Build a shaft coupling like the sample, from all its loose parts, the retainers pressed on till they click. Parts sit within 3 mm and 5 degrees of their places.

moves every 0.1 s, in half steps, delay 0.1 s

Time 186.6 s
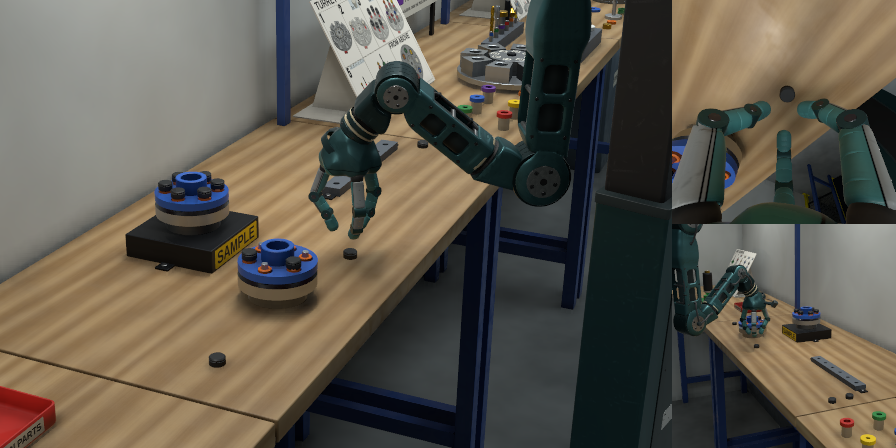C522 R507670668500600499596500471035t500474652i523513652m478513652e580646665

R499518506
hold
hold
hold
R500510500
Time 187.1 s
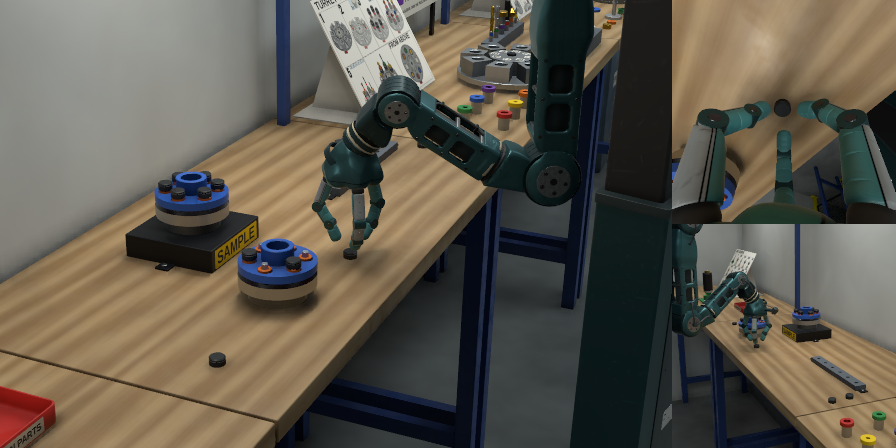C522 R507675670500600500594500467035t500474652i523513652m478513652e583646665

R497522500
R497528500
R499524498t500503500i498499500m502499500
R500518500t500505500i496498500m504498500
R500510500
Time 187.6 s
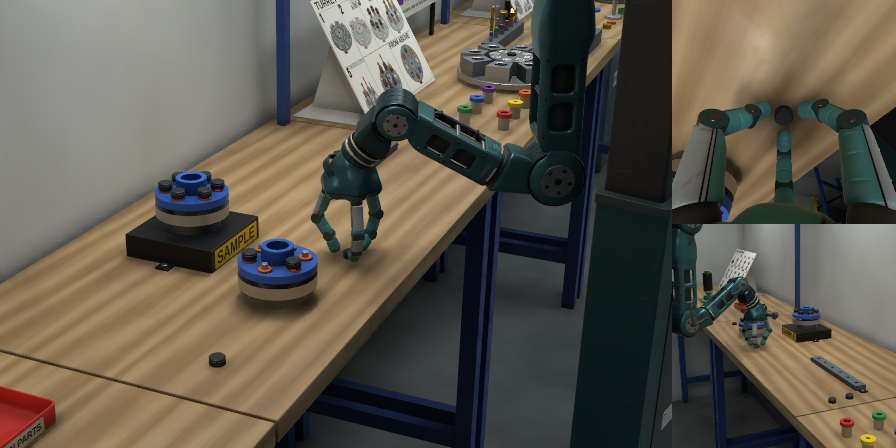C522 R507680669500600500594500467033t500475652i522513652m478512652e585645665

Rt500505500i496498500m504498500
Rt500505500i496498500m504498500
Ri496498500m504498500
Rt500505500i496498500m504498500
Rt500501500i499499500m501499500
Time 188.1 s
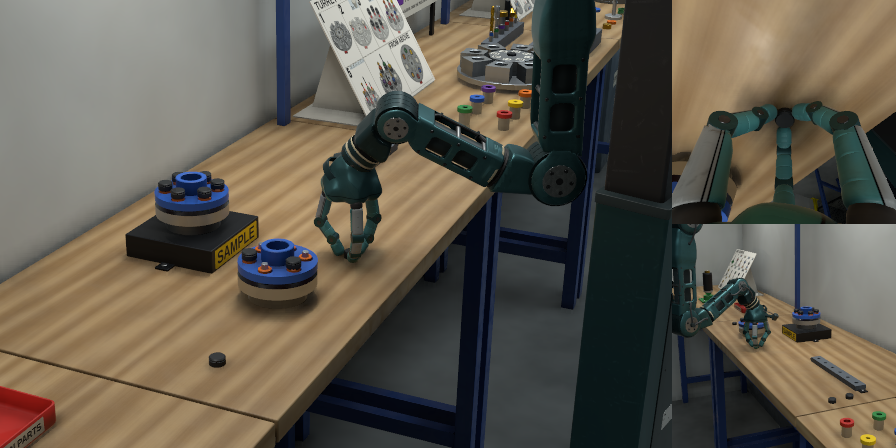C522 R507681669500600500594500467021t500482653i517510653m484509653e585645665

Rt500504498i495497497m505497497
R500498500t500508496i489494494m511494494
R498494501t500512494i485491492m515491492
R498484501i486492493m514492493
R500476500
R500468500
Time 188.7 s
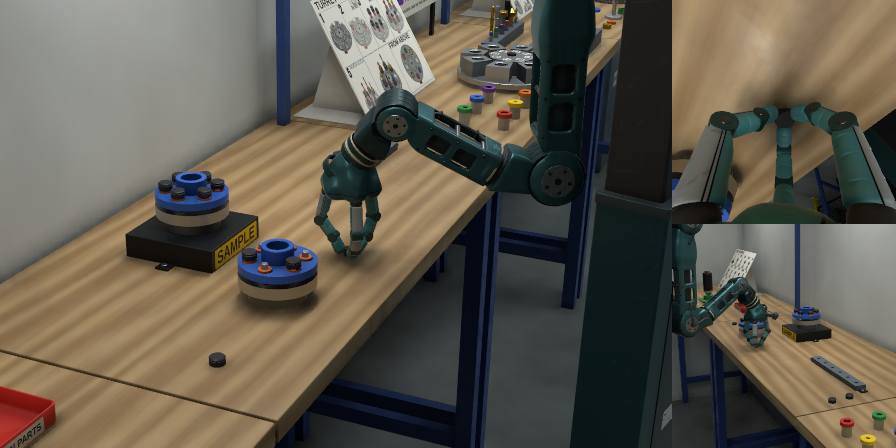C522 R506679669500600500594500467017t500483652i515509652m485509652e585645665

R500466500
R500476500
hold
hold
hold
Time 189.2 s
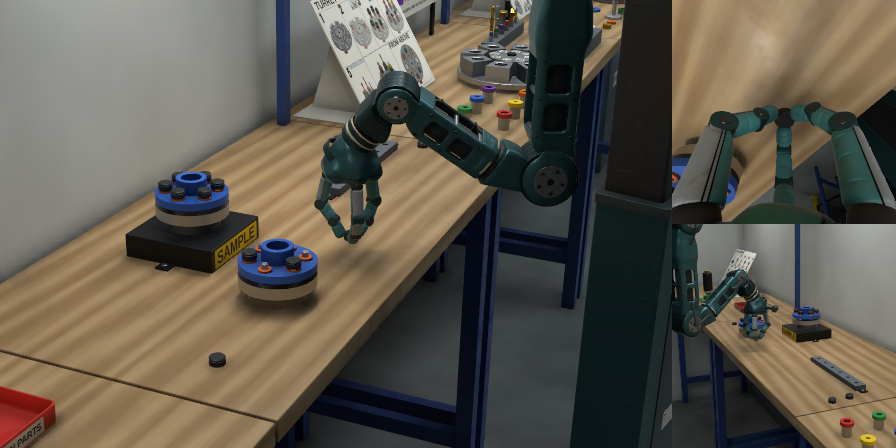C522 R507673669500600500594500467017t500483652i515509652m485509652e582646665

R489482488500496500500
R475466476500490500500
R457458455500484500500
R444460437499480498500
R435464429499478498500
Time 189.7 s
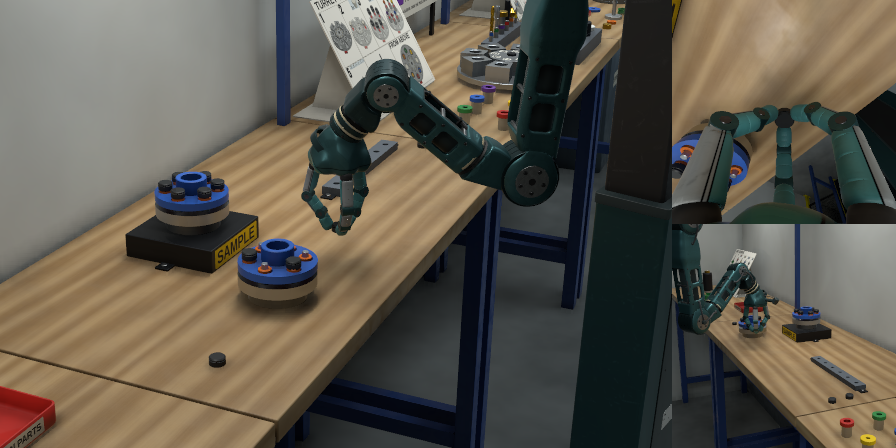C522 R500666663500600500597500475017t500483652i515509652m485508652e574645665

R436470430500478500500
R441480437500478500500
R450488445498478501500
R463496460498482501500
R477502475498488501500
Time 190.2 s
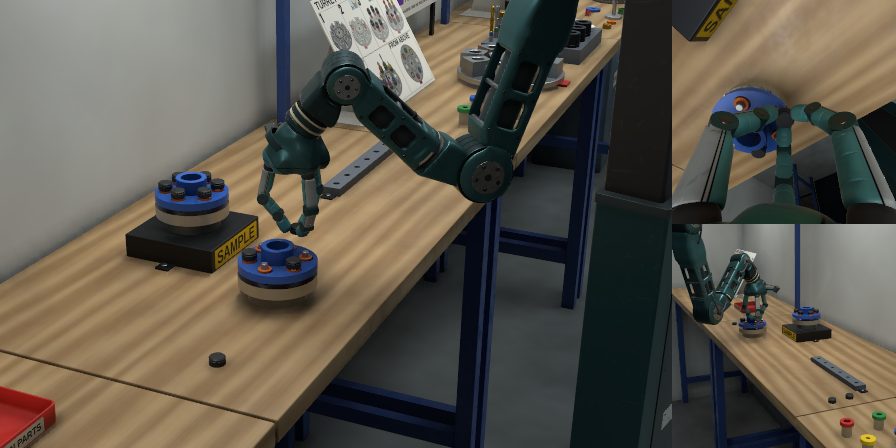C522 R485661646500600500600500495017t500483652i515509652m485508652e555642659

R489508488498494501500
R496508495
R500506500
hold
hold
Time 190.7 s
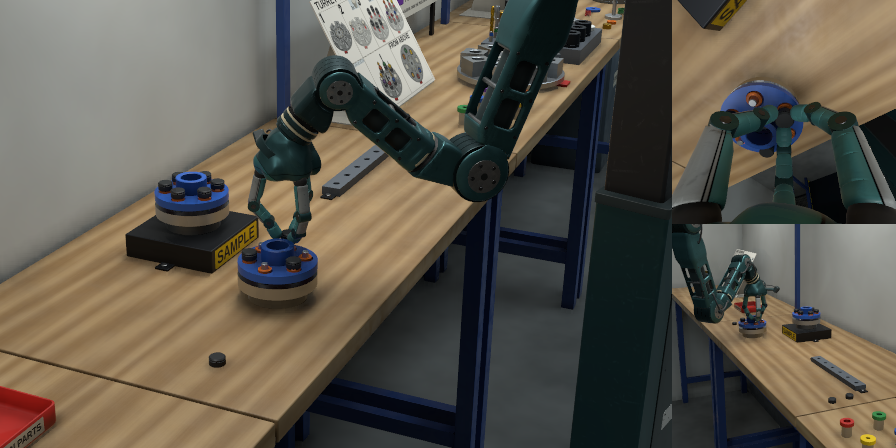C522 R482662644500600500600500499017t500483652i515509652m485508652e553641658

hold
R502502499
R503504498
R503508498i488491493m512492493
R500508497
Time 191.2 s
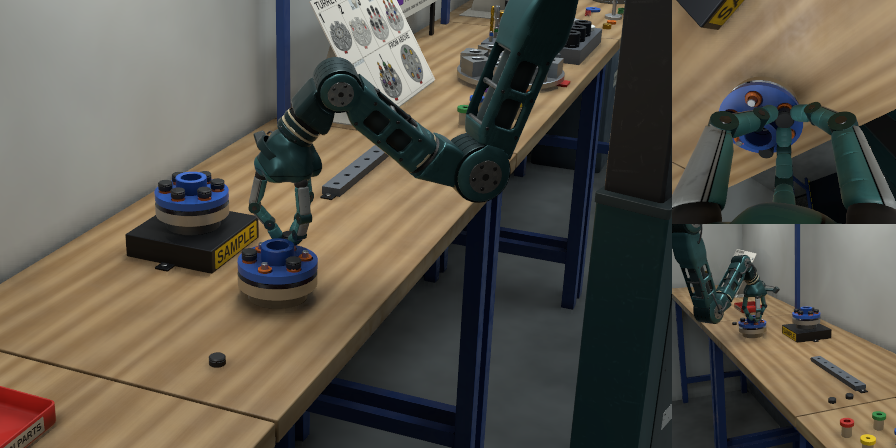C522 R483663643500600500600500499017t500483652i515509652m485508652e553641658

R499506498i488491493m512492493
R500504500i488491493m512492493
R500504500i488491493m512492493
R500502500i488491493m512492493
Ri488491493m512492493
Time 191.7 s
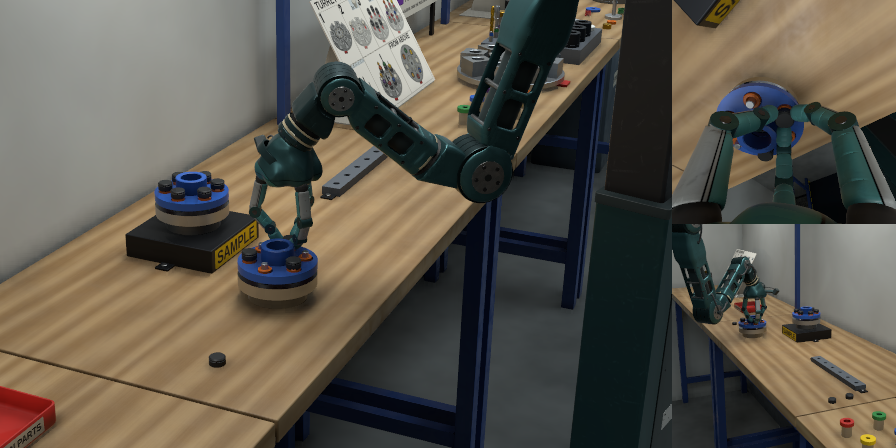C522 R483664643500600500600500499017t500483652i515509652m485508651e554642658

Ri488491493m512492493
Ri488491493m512492493
Ri488491493m512492493
Ri488491493m512492493
Ri488491493m512492494
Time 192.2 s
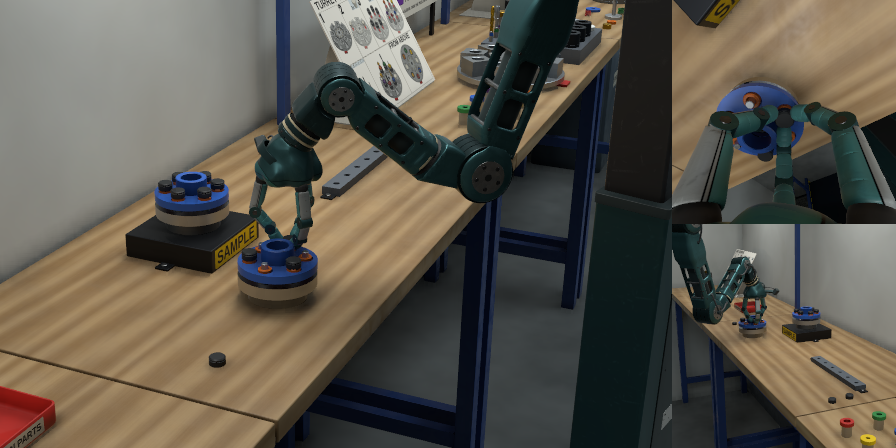C522 R483664643500600500600500499017t500483652i515509652m486508651e554642658

R500504500i488491493m511492494
R500508500i488491493m511492494
R500510500i488491493m512492493
R500512500i488491493m512492493
R500514500i488491493m512492493
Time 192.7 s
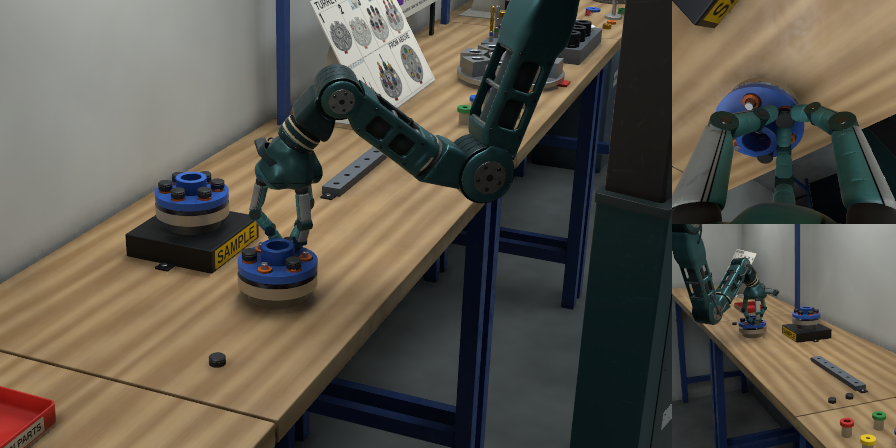C522 R483665643499600500600501499017t500484652i515509652m486508651e555642658

R500514500i488491493m511492493
Ri488491494m511492494
Ri488491494m511492494
Ri488491494m511492495
Ri488490493m511492494
Rt500507497i492494496m507495497
R500508500t500502499i498498499m502499499
Rt500499500i501500500m499500500
R500504500t500499500i501501500
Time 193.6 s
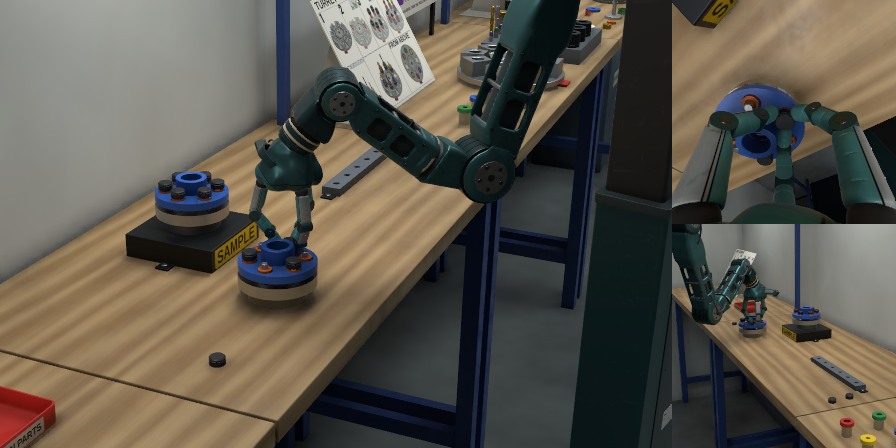C522 R483666643499600500600501499018t500483652i516509652m485509651e555642658

R500502500t500499500
R500498500
R500496500
R500494500
R500490500t500498500i502501500m498501500
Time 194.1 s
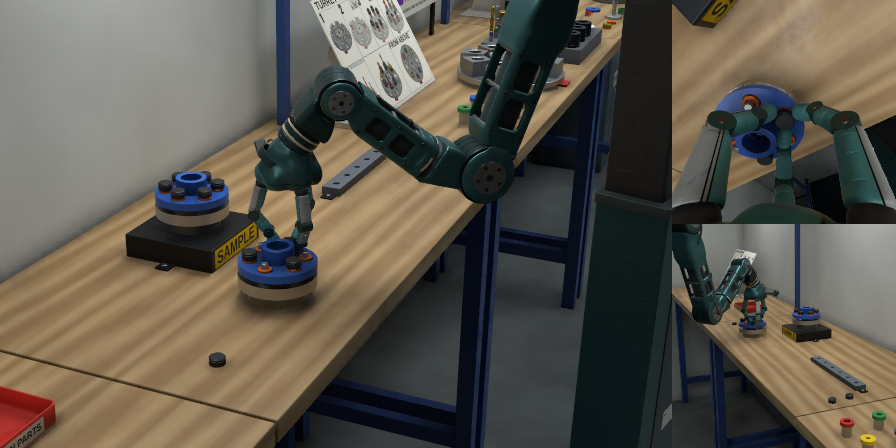C522 R483666643500600500600500499021t500482652i517510652m484509651e555642658

R500486500t500497500
R498484501m497502500
R500480500t500499500m498501499
R499470498t500496500i502501500m495503500
R496450491500502500500t500496500i503502500
